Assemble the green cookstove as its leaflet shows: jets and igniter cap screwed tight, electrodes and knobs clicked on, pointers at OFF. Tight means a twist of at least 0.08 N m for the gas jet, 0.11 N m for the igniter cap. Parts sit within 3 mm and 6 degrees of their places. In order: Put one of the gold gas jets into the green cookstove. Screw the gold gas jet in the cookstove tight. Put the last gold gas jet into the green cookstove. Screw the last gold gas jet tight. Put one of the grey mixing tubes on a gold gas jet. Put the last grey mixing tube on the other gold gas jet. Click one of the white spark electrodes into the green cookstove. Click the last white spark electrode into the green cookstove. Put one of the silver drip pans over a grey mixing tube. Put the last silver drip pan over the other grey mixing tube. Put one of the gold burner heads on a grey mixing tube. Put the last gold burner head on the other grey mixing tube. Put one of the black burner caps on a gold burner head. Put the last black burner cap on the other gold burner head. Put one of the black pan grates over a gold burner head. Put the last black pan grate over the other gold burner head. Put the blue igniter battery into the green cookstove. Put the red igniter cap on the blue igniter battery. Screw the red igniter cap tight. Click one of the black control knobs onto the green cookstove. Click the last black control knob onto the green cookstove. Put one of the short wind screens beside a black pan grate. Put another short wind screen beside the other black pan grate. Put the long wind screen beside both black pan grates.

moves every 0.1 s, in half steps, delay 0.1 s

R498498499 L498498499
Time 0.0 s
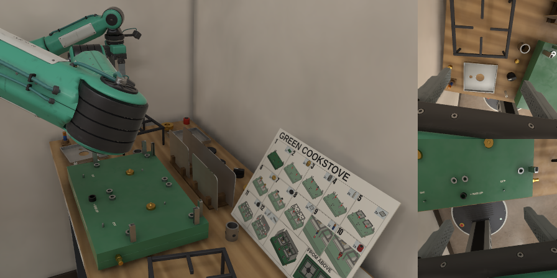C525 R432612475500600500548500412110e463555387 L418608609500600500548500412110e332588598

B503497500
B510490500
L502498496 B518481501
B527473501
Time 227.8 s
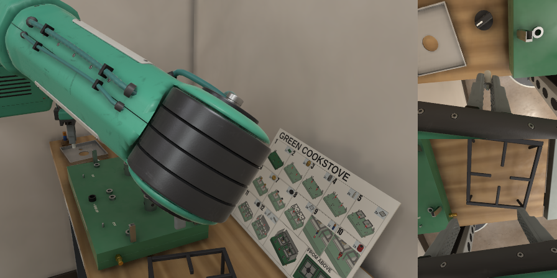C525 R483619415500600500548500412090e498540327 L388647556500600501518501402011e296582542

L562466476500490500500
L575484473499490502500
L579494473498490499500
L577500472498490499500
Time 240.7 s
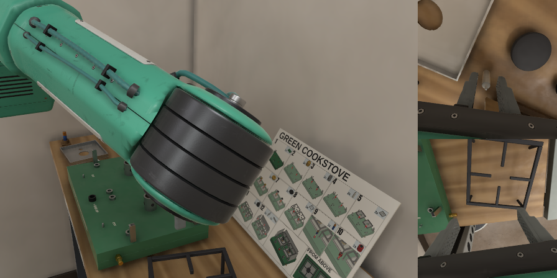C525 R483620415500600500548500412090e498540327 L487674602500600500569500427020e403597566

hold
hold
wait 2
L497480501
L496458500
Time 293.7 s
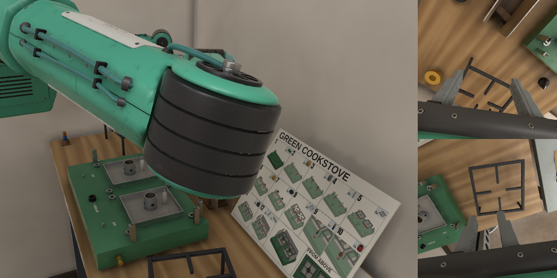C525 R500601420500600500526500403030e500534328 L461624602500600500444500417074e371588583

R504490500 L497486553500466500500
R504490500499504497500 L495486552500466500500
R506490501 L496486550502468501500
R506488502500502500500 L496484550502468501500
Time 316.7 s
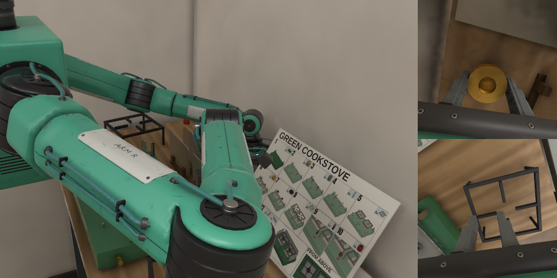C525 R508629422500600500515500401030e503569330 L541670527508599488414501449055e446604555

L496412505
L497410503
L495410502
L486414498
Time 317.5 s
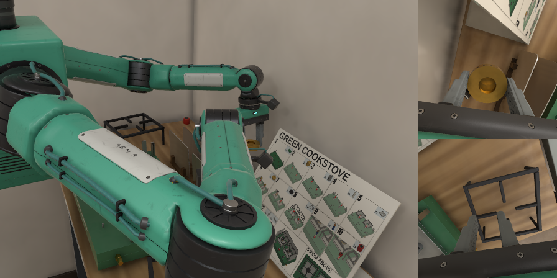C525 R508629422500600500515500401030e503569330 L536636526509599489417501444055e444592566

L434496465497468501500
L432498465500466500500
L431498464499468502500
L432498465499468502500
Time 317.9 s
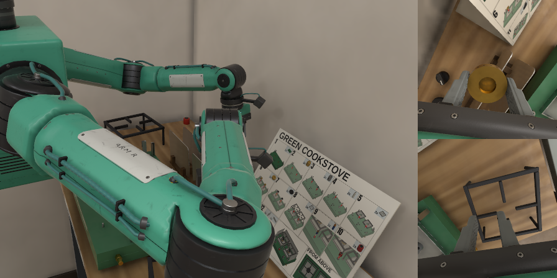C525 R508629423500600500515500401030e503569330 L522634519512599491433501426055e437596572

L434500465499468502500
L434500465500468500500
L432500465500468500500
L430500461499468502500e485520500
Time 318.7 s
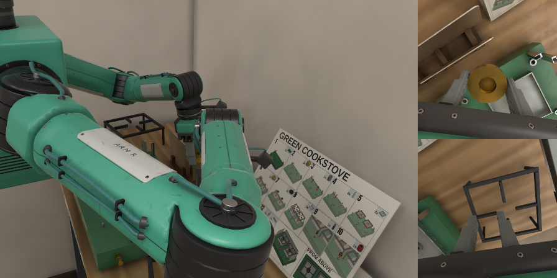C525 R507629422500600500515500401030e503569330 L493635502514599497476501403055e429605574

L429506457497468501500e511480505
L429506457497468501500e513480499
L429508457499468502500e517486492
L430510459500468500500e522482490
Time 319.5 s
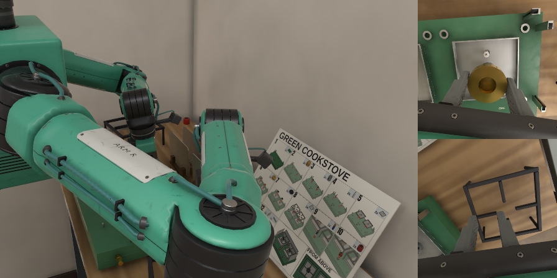C525 R507629422500600500515500401030e503569330 L465642485514599504522501402055e435600572

L496532500
L497516501
hold
hold
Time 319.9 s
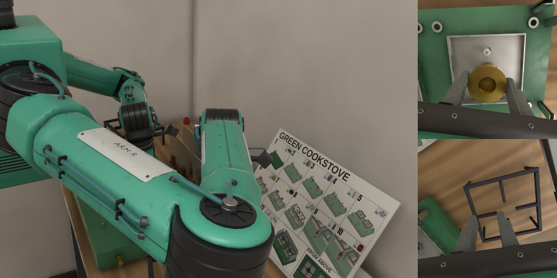C525 R508629423500600500515500401030e503569330 L464649484513599504523501403055e433604571

hold
hold
L496502498
L496508498
L496508498
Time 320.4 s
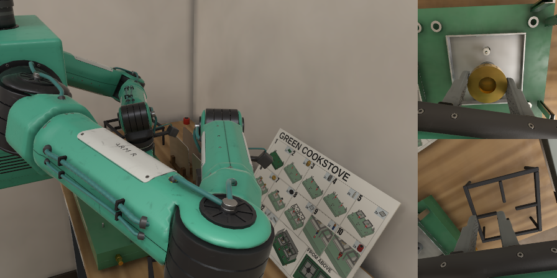C525 R508629422500600500515500401030e503569330 L464650484513599504523501403055e433604571

L497506501
L497506501
L497504501
L497502501
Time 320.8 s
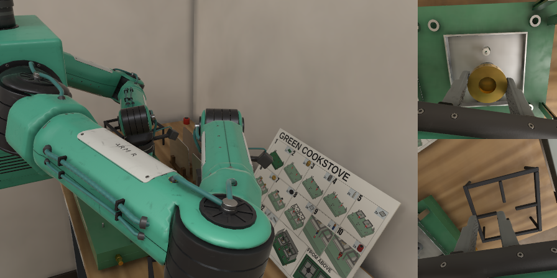C525 R508629422500600500515500401030e503569330 L464651484513599504523501403055e432605571

L497502501
L498502499
L498502499
L497502501
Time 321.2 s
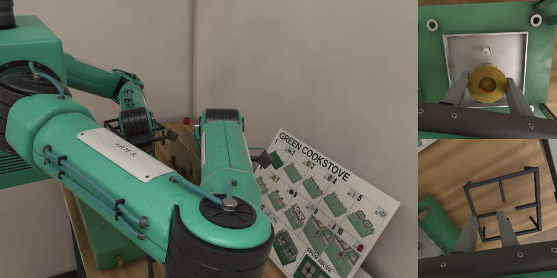C525 R508629422500600500515500401030e503569330 L464652484513599504523501403055e432605571

L497502501
L497502501
L497502501
L497502501
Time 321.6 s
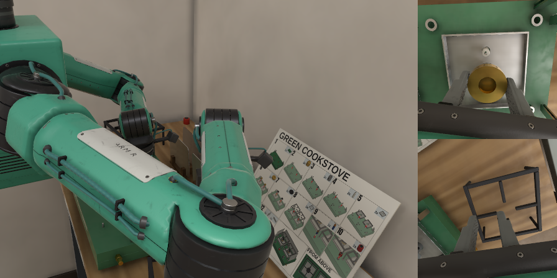C525 R508629422500600500515500401030e503569330 L464653484513599504523501403055e432606571

L498504499
hold
L497502501
L496502500
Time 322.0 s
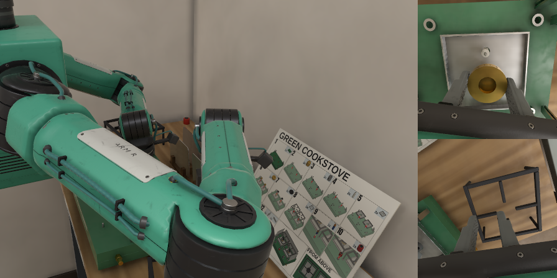C525 R508629422500600500515500401030e503569330 L464654484514599504523501403055e432606571

L496504500
hold
L497498501
hold
hold
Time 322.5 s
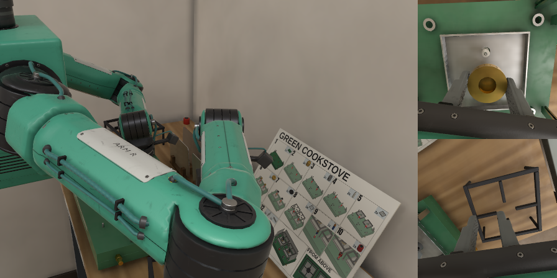C525 R507629422500600500515500401030e503569330 L464655484514599504523500403055e431606571

hold
hold
hold
L496498500500500500521
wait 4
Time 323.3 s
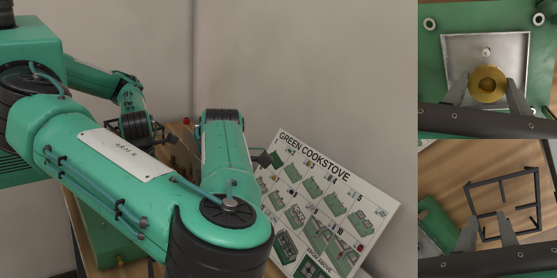C525 R508629422500600500515500401030e503569330 L464655484513599504523501403055e432607571

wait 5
L497500501
hold
L497500501
hold
hold
L497480501
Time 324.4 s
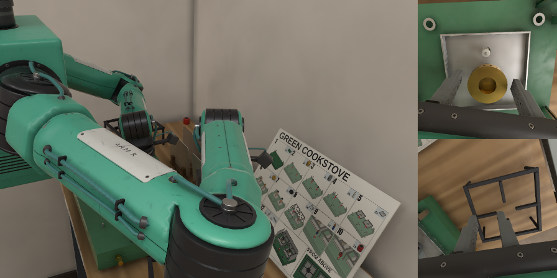C525 R508629422500600500515500401030e503569330 L464655484513599504523501403076e431607571

L497460501
L501444503
L504440510500502500500
L516450533499512502500
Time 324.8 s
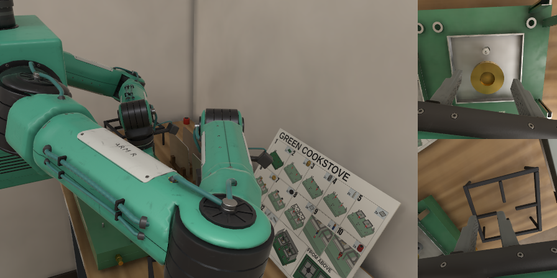C525 R508629422500600500515500401030e503569330 L464646484514599504523501403076e433604571

L530466558500524504500
L533480571499528506500
L534486573500528504500
L537488572502528505500
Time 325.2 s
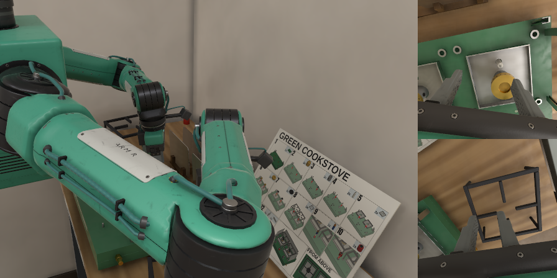C525 R508629423500600500515500401030e503569330 L471639497510599501506501400076e429595580

L537488572502530505500e472462536
L536492574500528504500e471464533
L535494576499528506500
L535490576501528507500
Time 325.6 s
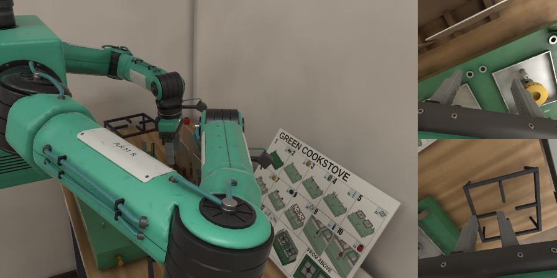C525 R508630422500600500515500401030e503569330 L479637513506600500484501401076e423587588

L534488573500528504500
L535490576500528504500
L537494577502528505500
L539496577501530503500
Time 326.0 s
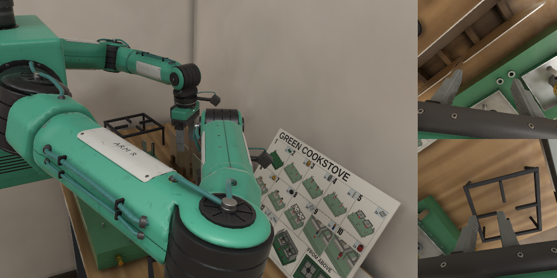C525 R507629423500600500515500401030e503569330 L488636529501600499463500407076e418582592

L539496577502530501500
L538498575502530501500
L537500570500532500500
L538502568501532498500e504486500
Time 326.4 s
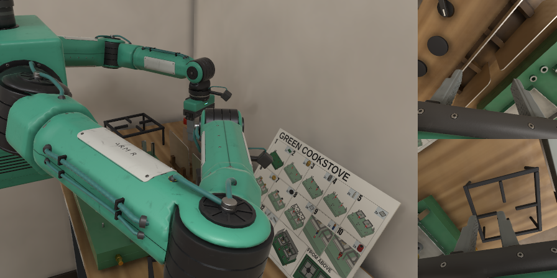C525 R507629423500600500515500401030e503569330 L497635546500600500442499418076e416580594

L539502571501532498500
L539500573501532498500
L536502570501532498500
L535508567501532498500
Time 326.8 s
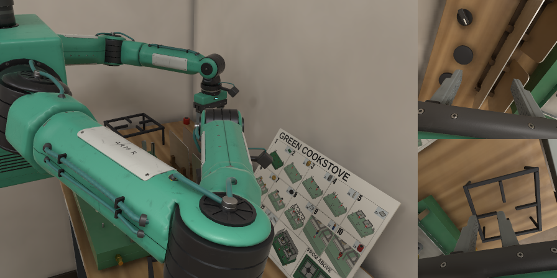C525 R507629423500600500515500401030e503569330 L506636562500600499424499435076e417577594

L531518561501530498500
L525536550502522501500
L516556533502512501500
L507572514501506498500
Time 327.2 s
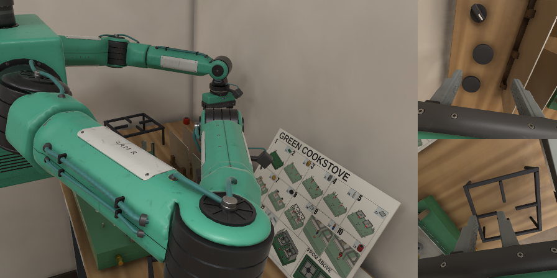C525 R507629423500600500515500401030e503569330 L513642574499600499413499451076e421578591

L500580504e507534488
L498574499e510530487
L498560499e511528485
L498544499
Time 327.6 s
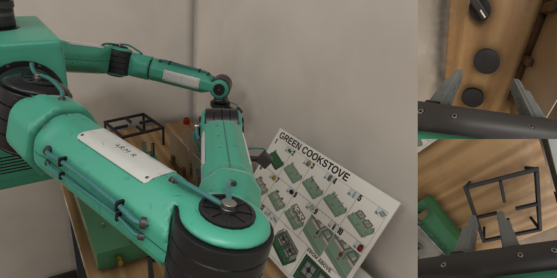C525 R507629423500600500515500401030e503569330 L514659575500600499412500453076e422585589

L498530499
L498516499
hold
hold
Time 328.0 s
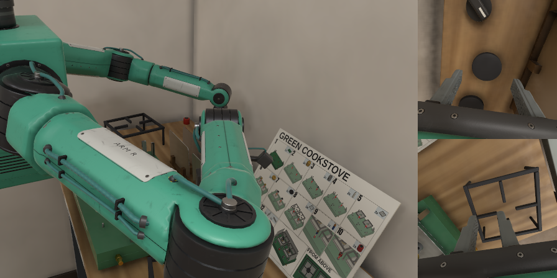C525 R507629423500600500515500401030e503569330 L514665575500600500412500452076e423589587

hold
hold
hold
L498496499
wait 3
L498504499
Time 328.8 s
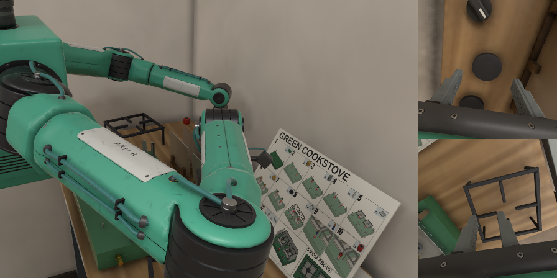C525 R507629423500600500515500401030e503569330 L514665575500600500412500452076e423589587

L498512499
L498522499
L500528500
L497530501
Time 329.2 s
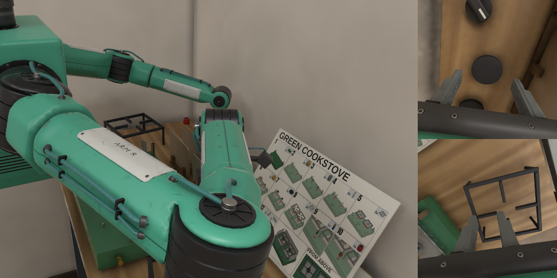C525 R507629423500600500515500401030e503569330 L514668575500600500412500452076e423590586

L496530500
L496530500
L498528499
L498520499
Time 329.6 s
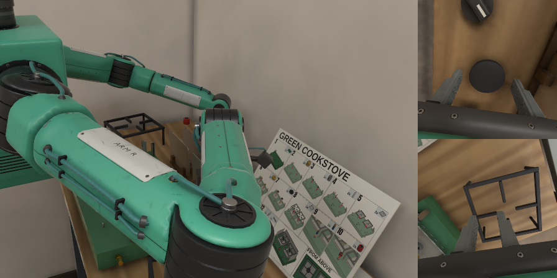C525 R507629423500600500515500401030e503569330 L514675575500600500412500452076e424594584

L498510499
L497504501
hold
hold
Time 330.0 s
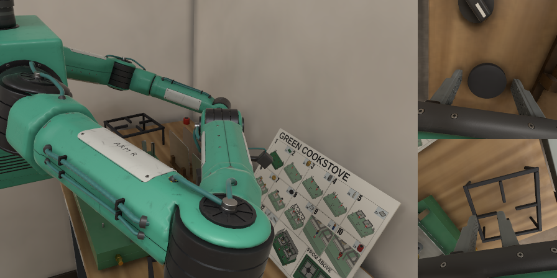C525 R507629423500600500515500401030e503569330 L514678575500600500412500452076e425595583

hold
L498498499500500500460
L498498499500500500460
L497498501500500500460
L497498501500500500490
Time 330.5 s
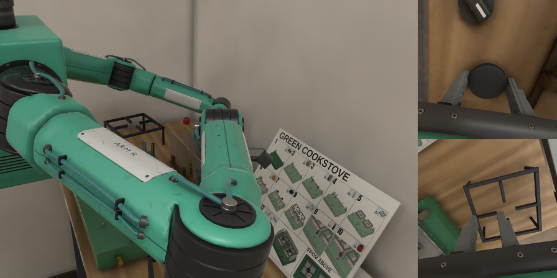C525 R508629423500600500515500401030e503569330 L514678575500600500412500452057e425595583

L497498501500500500490
L498498499500500500490
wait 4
L498478499
L498458499
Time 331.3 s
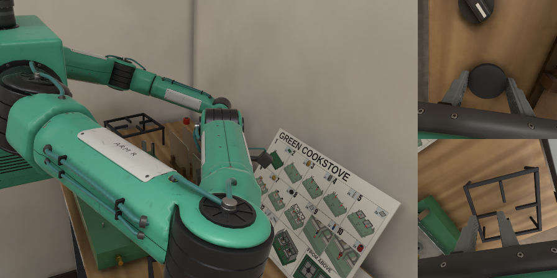C525 R508629423500600500515500401030e503569330 L514678575500600500412499452057e425595583

L498438499e498468514
L497426497e499462517
L498414499e498462514
L497412501e497462512
